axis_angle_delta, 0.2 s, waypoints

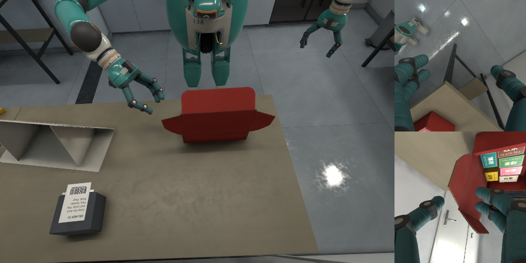R 598 -202 1035, 39 60 -70, -91 36 -20, 44, tips 0 -31 145, 12 29 147, -12 30 146. L 308 426 972, 0 0 -100, 70 72 0, 88, tips 0 53 145, 12 -52 147, -12 -52 147. Base. Camera 981 -67 1491, -51 -1 -86, 4 100 -4

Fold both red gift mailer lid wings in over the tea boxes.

right position: 0.3 0.1 -0.2; rotation: 0.72 0.69 0.00 1.3; gripper: 4.4; thumb: 0.0 0.0 0.0; index: 0.0 0.0 0.0; middle: 0.0 0.0 0.0
left position: 0.0 0.0 0.0; gripper: 8.8; thumb: 0.0 0.0 0.0; index: 0.0 0.0 0.0; middle: 0.0 0.0 0.0
base: 0.0 0.0 0.0
